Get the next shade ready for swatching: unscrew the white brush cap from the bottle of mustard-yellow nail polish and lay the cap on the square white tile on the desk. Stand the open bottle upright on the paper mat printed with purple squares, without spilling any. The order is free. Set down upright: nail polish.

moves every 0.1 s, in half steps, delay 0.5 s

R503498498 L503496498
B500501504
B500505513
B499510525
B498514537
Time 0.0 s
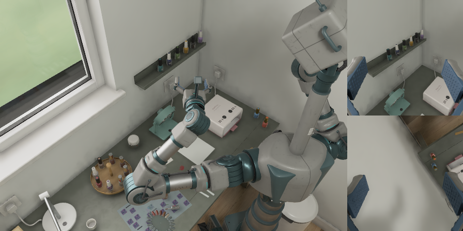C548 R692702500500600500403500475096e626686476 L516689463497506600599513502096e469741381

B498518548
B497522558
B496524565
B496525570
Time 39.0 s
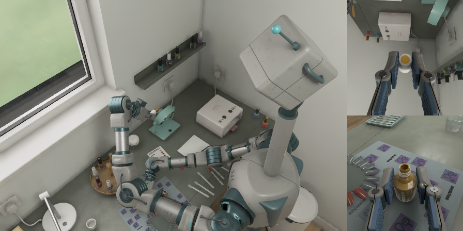C548 R459845412473525407404500528029e551809459 L473744470543576548425500566017e463752383

hold
hold
R503494500
R505488506
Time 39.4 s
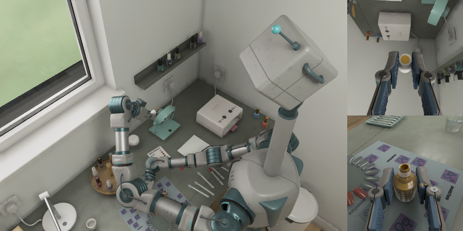C548 R459845412473525407404500528029e551809459 L473744470543576548425500566017e463752383

R507476513
R512458523
R515438534
R516420543
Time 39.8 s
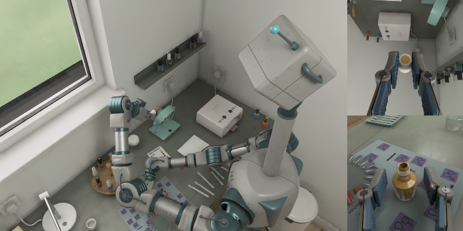C548 R459845413473526407404500528051e551809459 L473744470543576548425500566017e463752383

R517408547500500500500e513494542
R520406555500502500500e515492544
R526412560502504499500e521492549
R536428570504510495500
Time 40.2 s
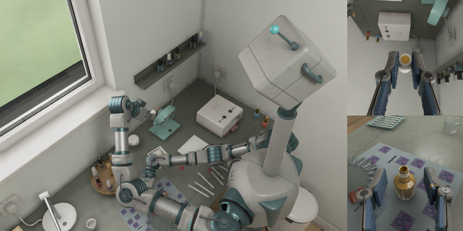C548 R460840415473526407404500528051e554810463 L473744470543576548425500566017e463752383

R548446579507516493500 L506500501
R555458586509520491500 L514508505
R557464589510524490500 L524524510
R559468591510524490500 L539548516
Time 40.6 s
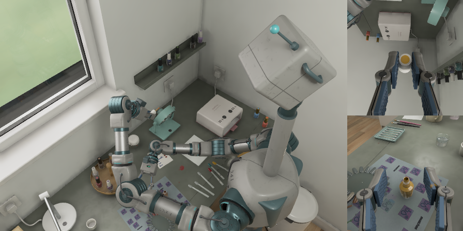C548 R464822426472527408404500529051e559810473 L473744470543576548425500566017e463752383

R557470589510522490500 L554566523
R557468589510522490500 L563576526
R557466589510522490500e565480545 L563580526
R558468586510522490500 L563582526
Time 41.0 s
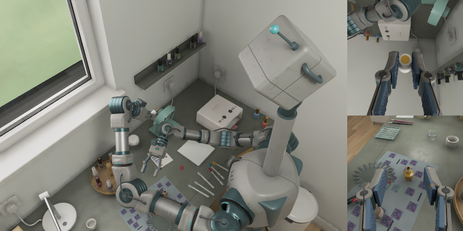C548 R473810442463534414409503540051e571810487 L474745471543576549425500566017e463753383

R555456593510524493500 L564600520
R554448602509524489500 L571608520
R555464593507522483500 L565592522
R556468588509522486500 L558584522
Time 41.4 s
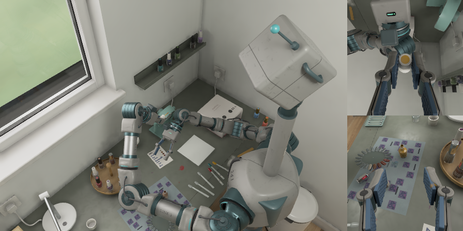C548 R486803462451544425418505557051e587807501 L485759476542577548425500566017e464763384

R556464588511522487500 L557592520
R555450589510524490500 L557604518
R550434592506526495500 L563624516
R543422593502528499500 L567644513
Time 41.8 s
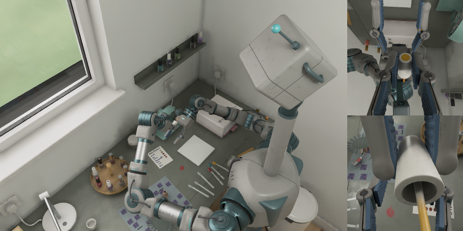C548 R499796481440553440430503572050e603801509 L498779482542577548425500566017e468775386

R490536463496492495500 L496470505502502499500
R469564424496480498500
hold
hold
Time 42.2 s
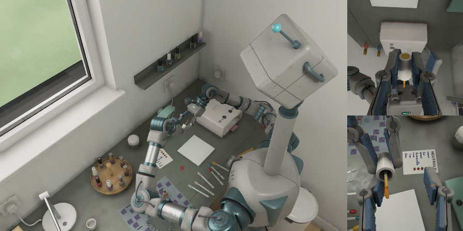C548 R513796499440567456442502582051e618792515 L509792489544574552424499565017e473784388

hold
hold
hold
hold
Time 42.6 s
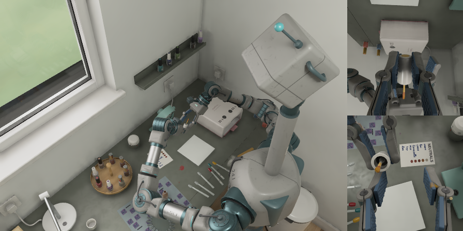C548 R514795501440568458443501582050e619791516 L510792489544574551424499565017e473784388

hold
hold
hold
hold
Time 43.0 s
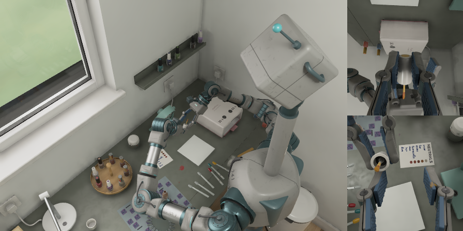C548 R514795501440567458444502583050e619790516 L509792489544573552424499565016e473784388

hold
hold
hold
hold
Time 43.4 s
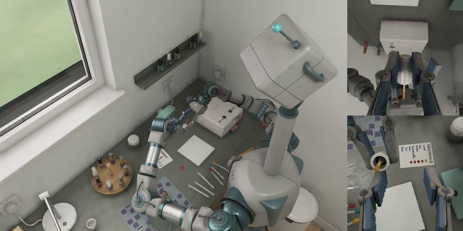C548 R514795501440567457444502583051e619791516 L509792489544573552424499565016e473784388

hold
hold
hold
hold
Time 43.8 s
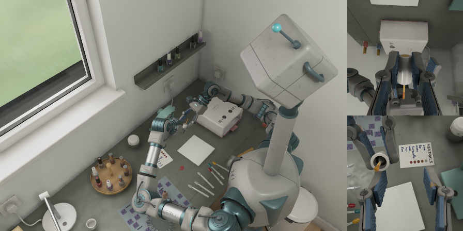C548 R514795501440567457444502583051e619791516 L509792489544573552424499565016e473784388

hold
hold
hold
hold
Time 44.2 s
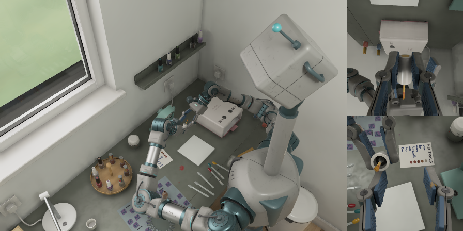C548 R514795501440567457444502583051e619791516 L509792489544573552424499565016e473784388

hold
hold
hold
hold
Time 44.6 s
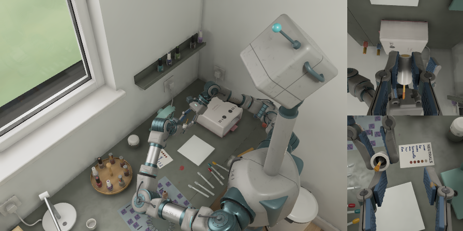C548 R514795501440567457444502583051e619791516 L509792489544573552424499565016e473784388

hold
hold
hold
hold
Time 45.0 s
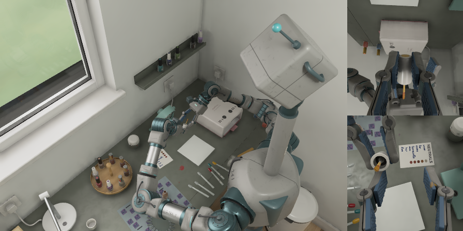C548 R514795501440567457444502583051e619791516 L509792489544573552424499565016e473784388

hold
hold
hold
hold
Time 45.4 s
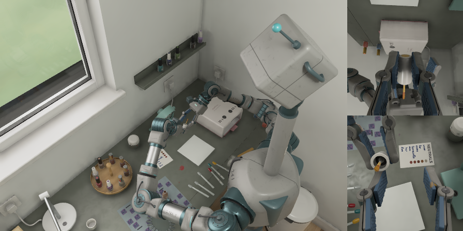C548 R514795501440567457444502583051e619791516 L509792489544573552424499565016e473784388

hold
hold
hold
hold
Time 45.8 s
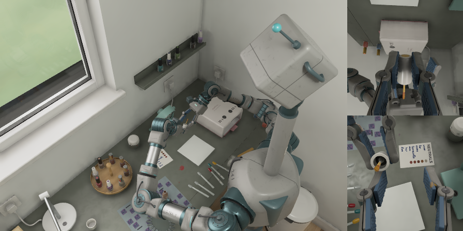C548 R514795501440567457444502583051e619791516 L509792489544573552424499565016e473784388

hold
hold
hold
hold
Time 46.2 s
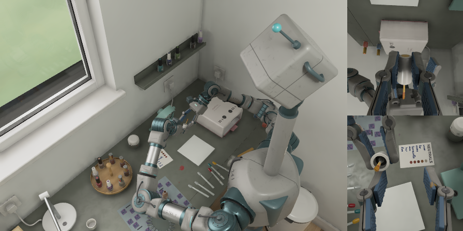C548 R514795501440567457444502583051e619791516 L509792489544573552424499565016e473784388

hold
hold
hold
hold
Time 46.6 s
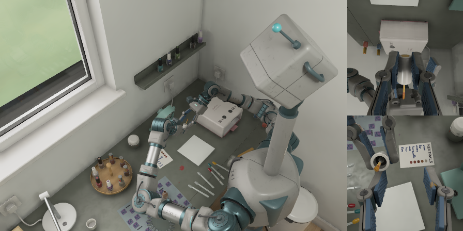C548 R514795501440567457444502583051e619791516 L509792489544573552424499565016e473784388

hold
hold
hold
hold
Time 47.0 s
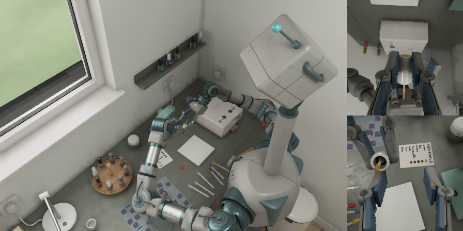C548 R514795501440567457444502583051e619791516 L509792489544573552424499565016e473784388

hold
hold
hold
hold
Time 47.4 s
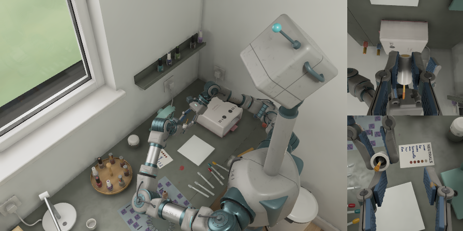C548 R514795501440567457444502583051e619791516 L509792489544573552424499565016e473784388

hold
hold
hold
hold
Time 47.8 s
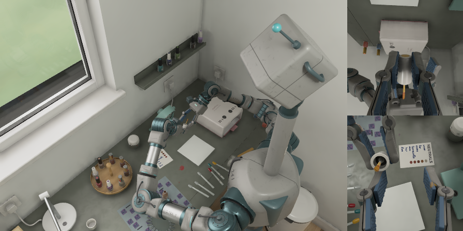C548 R514795501440567457444502583051e619791516 L509792489544573552424499565016e473784388

hold
hold
hold
hold
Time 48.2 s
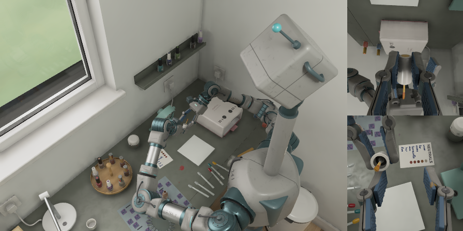C548 R514795501440567457444502583051e619791516 L509792489544573552424499565016e473784388

hold
hold
hold
hold
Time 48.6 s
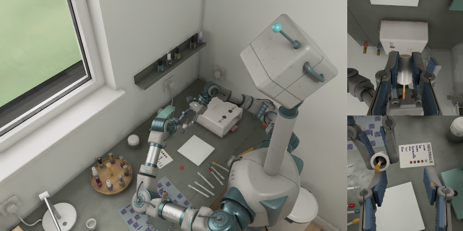C548 R514795501440567457444502583051e619791516 L509792489544573552424499565016e473784388

hold
hold
hold
hold
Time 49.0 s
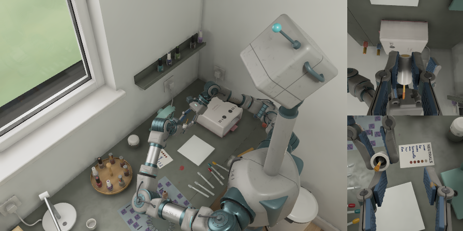C548 R514795501440567457444502583051e619791516 L509792489544573552424499565016e473784388

hold
hold
hold
hold
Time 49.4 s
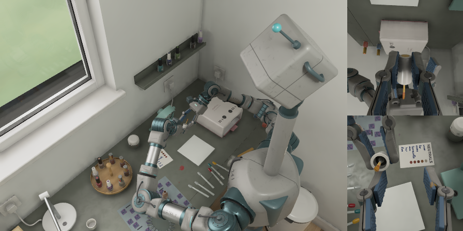C548 R514795501440567457444502583051e619791516 L509792489544573552424499565016e473784388

hold
hold
hold
hold
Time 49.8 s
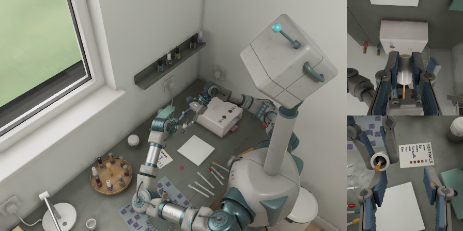C548 R514795501440567457444502583051e619791516 L509792489544573552424499565016e473784388

hold
hold
hold
hold
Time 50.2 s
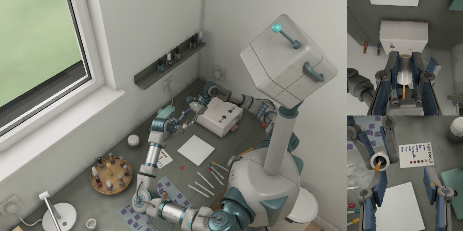C548 R514795501440567457444502583051e619791516 L509792489544573552424499565016e473784388

hold
hold
hold
hold
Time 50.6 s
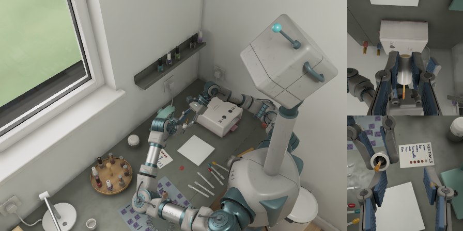C548 R514795501440567457444502583051e619791516 L509792489544573552424499565016e473784388

hold
hold
hold
hold
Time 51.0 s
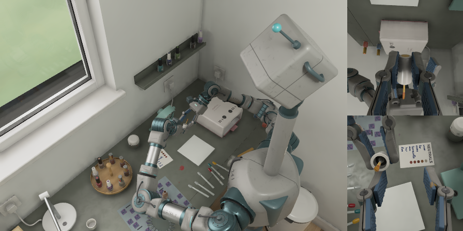C548 R514795501440567457444502583051e619791516 L509792489544573552424499565016e473784388

hold
hold
hold
hold
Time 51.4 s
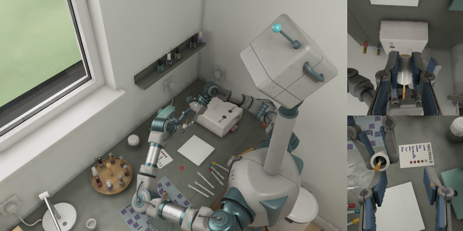C548 R514795501440567457444502583051e619791516 L509792489544573552424499565017e473784388

hold
hold
hold
hold
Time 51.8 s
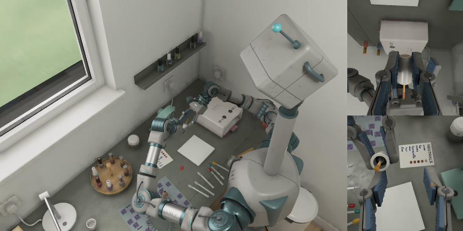C548 R514795501440567457444502583051e619791516 L509792489544573552424499565017e473784388

hold
hold
hold
hold
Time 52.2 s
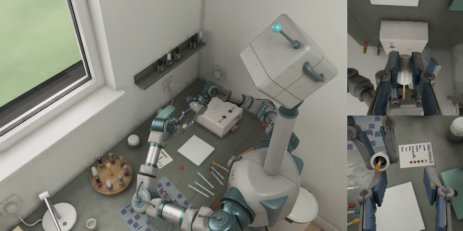C548 R514795501440567457444502583051e619791516 L509792489544573552424499565017e473784388

hold
hold
hold
hold
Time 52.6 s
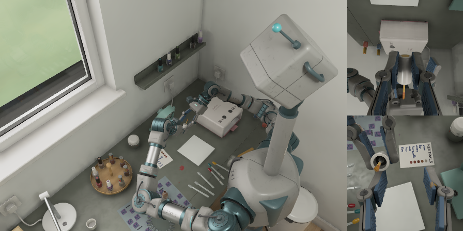C548 R514795501440567457444502583051e619791516 L509792489544573552424499565017e473784388

hold
hold
hold
hold
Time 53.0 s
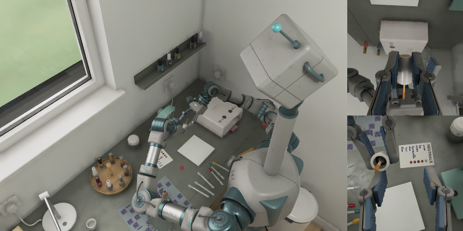C548 R514795501440567457444502583051e619791516 L509792489544573552424499565017e473784388

hold
hold
hold
hold
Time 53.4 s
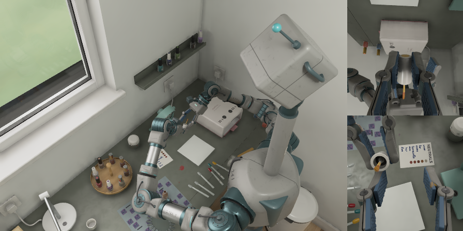C548 R514795501440567457444502583051e619791516 L509792489544573552424499565017e473784388

hold
hold
hold
hold
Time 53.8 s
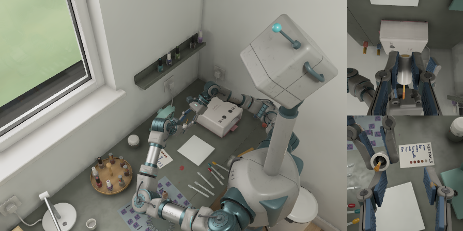C548 R514795501440567457444502583051e619791516 L509792489544573552424499565017e473784388

hold
hold
hold
hold
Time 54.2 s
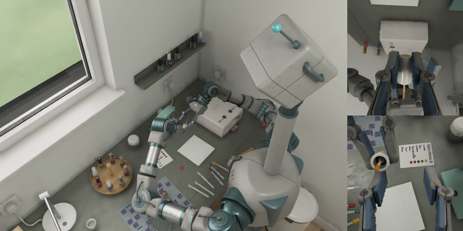C548 R514795501440567457444502583051e619791516 L509792489544573552424499565017e473784388

hold
hold
hold
hold
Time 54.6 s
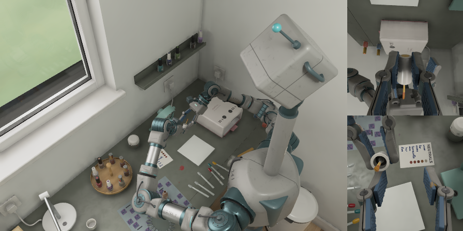C548 R514795501440567457444502583051e619791516 L509792489544573552424499565017e473784388

hold
hold
hold
hold
